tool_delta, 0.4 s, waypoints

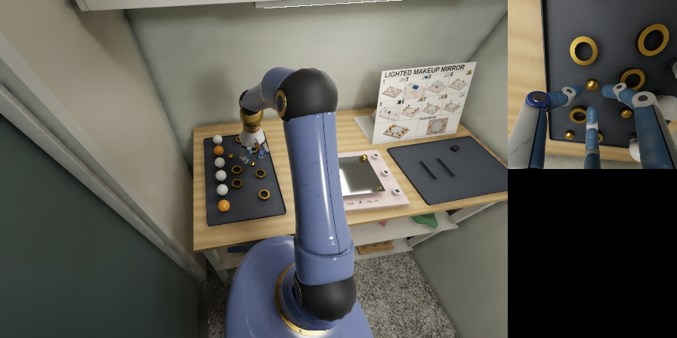R -6 648 547, 0 100 -1, -98 0 18, 33, tips 0 -25 147, 21 12 146, -21 12 147. Base. Camera 706, 0 80 60, 100 0 0

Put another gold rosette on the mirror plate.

R500498541499500500501t500499501i500500501m500500500 B500500500
